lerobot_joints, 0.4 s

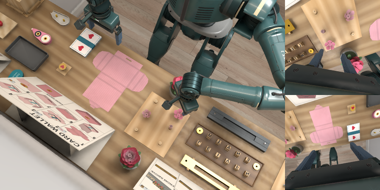R joints 85 49 -59 120 -79 115 -107, 367 -197 252, 0 0 -100, 0 -100 0, 110. L joints 94 46 -99 118 -90 84 -146, 392 163 108, -1 0 -100, -60 -80 1, 57. Torso joints 402. Base. Camera 769 217 1120, -30 -19 -94, -56 83 2
{"right_j1.pos": 85.3, "right_j2.pos": 48.6, "right_j3.pos": -59.3, "right_j4.pos": 119.7, "right_j5.pos": -78.6, "right_j6.pos": 115.0, "right_j7.pos": -107.1, "right_grip.pos": 100, "left_j1.pos": 94.0, "left_j2.pos": 46.3, "left_j3.pos": -98.7, "left_j4.pos": 117.7, "left_j5.pos": -89.8, "left_j6.pos": 83.6, "left_j7.pos": -146.1, "left_grip.pos": 52, "t1.pos": 401.7, "forward.pos": 0.0, "left.pos": 0.0, "turn_left.pos": 0.0}

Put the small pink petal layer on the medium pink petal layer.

{"right_j1.pos": 85.2, "right_j2.pos": 48.6, "right_j3.pos": -59.4, "right_j4.pos": 119.8, "right_j5.pos": -78.7, "right_j6.pos": 114.9, "right_j7.pos": -107.2, "right_grip.pos": 100, "left_j1.pos": 90.0, "left_j2.pos": 46.2, "left_j3.pos": -101.0, "left_j4.pos": 115.0, "left_j5.pos": -94.7, "left_j6.pos": 80.2, "left_j7.pos": -149.3, "left_grip.pos": 52, "t1.pos": 402.2, "forward.pos": -0.1, "left.pos": 0.3, "turn_left.pos": 0.0}
